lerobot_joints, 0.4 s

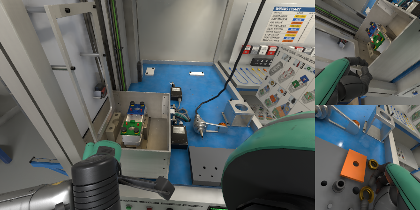R joints -35 2 68 109 43 -58 -8, 90 -614 851, 6 5 -100, 60 -80 0, 20, tips 17 22 107, 17 70 108, 6 45 63, -10 43 56, -22 42 50. L joints 81 15 -91 130 34 -103 68, 319 -63 1073, 26 25 -93, -83 55 -9, 0, tips 33 -78 95, 29 -110 121, 5 -40 64, -10 -37 59, -22 -38 54. Torso joints 364. Base. Head -36 36. Camera 83 -51 1437, 65 -47 -60, -58 -81 2
{"right_j1.pos": -34.9, "right_j2.pos": 1.5, "right_j3.pos": 67.7, "right_j4.pos": 109.1, "right_j5.pos": 43.5, "right_j6.pos": -58.0, "right_j7.pos": -8.1, "right_grip.pos": 21, "right_thumb_x.pos": 17.5, "right_thumb_y.pos": 22.3, "right_thumb_z.pos": 106.6, "right_index_x.pos": 17.2, "right_index_y.pos": 69.8, "right_index_z.pos": 107.6, "right_middle_x.pos": 6.5, "right_middle_y.pos": 45.5, "right_middle_z.pos": 62.5, "right_ring_x.pos": -10.1, "right_ring_y.pos": 42.7, "right_ring_z.pos": 55.8, "right_little_x.pos": -21.9, "right_little_y.pos": 41.9, "right_little_z.pos": 50.5, "left_j1.pos": 80.6, "left_j2.pos": 14.8, "left_j3.pos": -90.9, "left_j4.pos": 130.5, "left_j5.pos": 33.7, "left_j6.pos": -103.4, "left_j7.pos": 68.5, "left_grip.pos": 0, "left_thumb_x.pos": 32.6, "left_thumb_y.pos": -77.6, "left_thumb_z.pos": 94.6, "left_index_x.pos": 28.7, "left_index_y.pos": -109.6, "left_index_z.pos": 121.3, "left_middle_x.pos": 5.4, "left_middle_y.pos": -40.3, "left_middle_z.pos": 64.3, "left_ring_x.pos": -9.7, "left_ring_y.pos": -37.4, "left_ring_z.pos": 58.9, "left_little_x.pos": -22.2, "left_little_y.pos": -37.8, "left_little_z.pos": 54.0, "t1.pos": 364.1, "forward.pos": 0.0, "left.pos": 0.0, "turn_left.pos": 0.0, "pan.pos": -35.6, "tilt.pos": 35.5}

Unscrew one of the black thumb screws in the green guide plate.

{"right_j1.pos": -36.4, "right_j2.pos": 2.4, "right_j3.pos": 69.8, "right_j4.pos": 113.3, "right_j5.pos": 44.5, "right_j6.pos": -62.2, "right_j7.pos": -5.5, "right_grip.pos": 29, "right_thumb_x.pos": 16.0, "right_thumb_y.pos": 16.8, "right_thumb_z.pos": 106.6, "right_index_x.pos": 16.3, "right_index_y.pos": 76.5, "right_index_z.pos": 107.8, "right_middle_x.pos": 6.5, "right_middle_y.pos": 43.1, "right_middle_z.pos": 71.9, "right_ring_x.pos": -10.0, "right_ring_y.pos": 40.6, "right_ring_z.pos": 63.5, "right_little_x.pos": -21.5, "right_little_y.pos": 39.8, "right_little_z.pos": 56.4, "left_j1.pos": 80.6, "left_j2.pos": 14.8, "left_j3.pos": -90.9, "left_j4.pos": 130.4, "left_j5.pos": 33.7, "left_j6.pos": -103.4, "left_j7.pos": 68.5, "left_grip.pos": 0, "left_thumb_x.pos": 32.8, "left_thumb_y.pos": -77.9, "left_thumb_z.pos": 95.0, "left_index_x.pos": 29.3, "left_index_y.pos": -109.0, "left_index_z.pos": 121.3, "left_middle_x.pos": 5.4, "left_middle_y.pos": -40.3, "left_middle_z.pos": 64.2, "left_ring_x.pos": -9.5, "left_ring_y.pos": -37.6, "left_ring_z.pos": 59.6, "left_little_x.pos": -22.1, "left_little_y.pos": -37.8, "left_little_z.pos": 54.0, "t1.pos": 364.1, "forward.pos": 0.0, "left.pos": 0.1, "turn_left.pos": 0.0, "pan.pos": -35.6, "tilt.pos": 35.5}
